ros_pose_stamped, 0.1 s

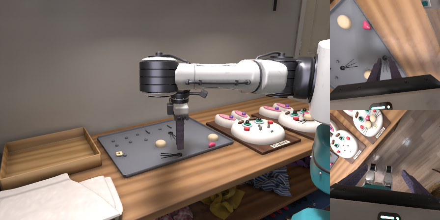R 371 -32 1091, 0 0 -100, 0 -100 0, 128. L 136 553 812, 0 0 -100, -88 -48 0, 26. Base. Camera -638 216 1238, 84 43 -33, 45 -89 -3
right_pose: {position: {x: 0.3710, y: -0.0320, z: 1.0910}, orientation: {x: -1.000, y: 0.000, z: 0.000, w: 0.000}}
right_gripper: {position: 0.1280}
left_pose: {position: {x: 0.1357, y: 0.5527, z: 0.8119}, orientation: {x: -0.861, y: 0.508, z: 0.001, w: 0.002}}
left_gripper: {position: 0.0260}
base: {forward: 0.0000, left: 0.0000, turn_left: 0.000}

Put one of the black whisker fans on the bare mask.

right_pose: {position: {x: 0.3707, y: -0.0321, z: 1.0909}, orientation: {x: -1.000, y: 0.000, z: 0.000, w: 0.000}}
left_pose: {position: {x: 0.1345, y: 0.5553, z: 0.7984}, orientation: {x: -0.861, y: 0.508, z: 0.001, w: 0.002}}
